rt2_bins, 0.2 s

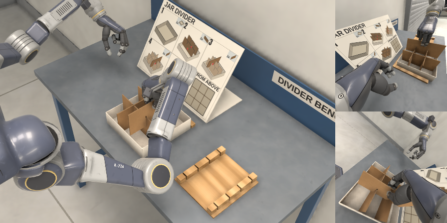R 539 -60 137, -1 2 -100, 5 100 2, 0, tips 14 39 123, 23 54 125, 6 54 124, -10 43 56, -22 42 51. L 605 230 156, -37 -38 -85, -73 69 1, 21, tips 15 -29 125, 24 -65 126, 7 -65 125, -10 -41 66, -21 -39 60. Base. Camera -67 -786 1074, 47 51 -72, 74 -68 0

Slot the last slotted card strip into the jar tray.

0 128 128 126 128 128 128 255 128 128 128 128 128 128 128 128 128 128 128 128 128 128 128 128 128 128 128 128 128 199 128 128 128 128 128 128 128 128 128 128 128 128 128 128 128 128 128 128
